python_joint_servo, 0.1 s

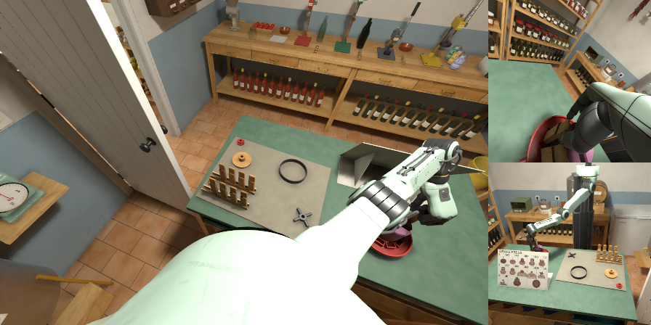R joints 54 60 33 -36 -105 107, 381 -632 171, 0 -1 -100, -97 -23 0, 17, tips 20 32 149, 20 82 150, 8 54 76, -13 51 67. Torso joints 743. Base. Camera 103 1 844, 59 2 -80, 3 -100 0
arm.servo_j([0.951, 1.054, 0.569, -0.620, -1.832, 1.862])
arm.gripper.move(0.017)
arm.move_thumb(0.020, 0.032, 0.149)
arm.move_index(0.020, 0.082, 0.150)
arm.move_middle(0.008, 0.054, 0.076)
arm.move_ring(-0.013, 0.051, 0.067)
torso.move(0.743)
base.move(0.000, 0.000, 0.000)

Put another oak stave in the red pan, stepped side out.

arm.servo_j([0.950, 1.047, 0.598, -0.623, -1.850, 1.849])
arm.gripper.move(0.020)
arm.move_thumb(0.020, 0.028, 0.149)
arm.move_index(0.020, 0.081, 0.150)
arm.move_middle(0.008, 0.053, 0.076)
